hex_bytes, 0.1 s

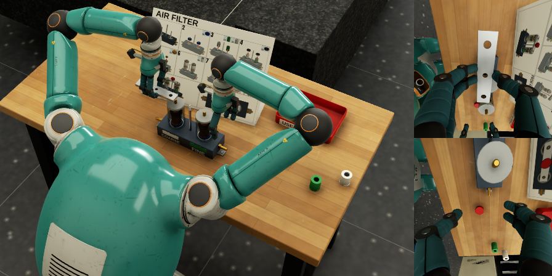R 47 1331 1159, 0 100 0, 50 0 87, 75, tips 0 -47 145, 12 45 147, -12 45 147. L -157 1304 1281, 1 100 0, 51 0 86, 22, tips 0 24 145, 12 -15 146, -12 -15 146. Base. Camera 2337, 0 77 64, 100 0 0

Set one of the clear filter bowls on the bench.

8ED8387A68008008006828008008008008008008008008009257D584B800800800F26800800800800800800800800800800800800
